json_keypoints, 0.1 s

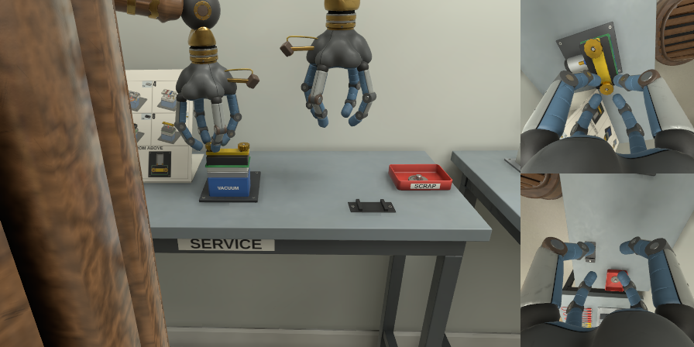R 607 -457 201, 0 0 -100, 68 -73 0, 70, tips 0 -45 179, 44 0 179, 0 45 179, -45 0 179. L 646 -176 140, 0 0 -100, -93 -37 0, 39, tips 0 29 178, 29 0 179, 0 -29 178, -29 0 179. Base. Camera -231 -221 465, 90 -7 -43, -9 -100 -2
{"right": {"points": [607.0, -457.1, 321.2, 576.7, -424.4, 201.1, 637.9, -490.2, 201.3], "thumb": [0.0, -44.7, 178.8], "index": [44.5, -0.4, 178.9], "middle": [0.1, 44.7, 179.0], "ring": [-44.8, -0.2, 178.6]}, "left": {"points": [645.5, -176.6, 260.0, 618.7, -187.3, 139.9, 673.0, -165.5, 140.1], "thumb": [0.0, 29.3, 178.5], "index": [29.1, -0.1, 178.7], "middle": [0.4, -28.8, 178.5], "ring": [-29.2, 0.0, 178.6]}, "base": [0.0, 0.0, 0.000]}

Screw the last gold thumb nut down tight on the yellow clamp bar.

{"right": {"points": [607.1, -457.1, 321.1, 576.9, -424.6, 201.0, 637.8, -490.1, 201.2], "thumb": [0.0, -44.8, 178.8], "index": [43.9, -0.5, 178.7], "middle": [-0.2, 44.5, 179.2], "ring": [-44.5, 0.6, 178.6]}, "left": {"points": [646.0, -176.9, 259.7, 629.9, -193.6, 139.7, 663.0, -160.0, 139.8], "thumb": [0.0, 23.4, 178.5], "index": [24.7, -0.2, 178.7], "middle": [0.4, -25.3, 178.5], "ring": [-22.0, 0.0, 178.6]}}
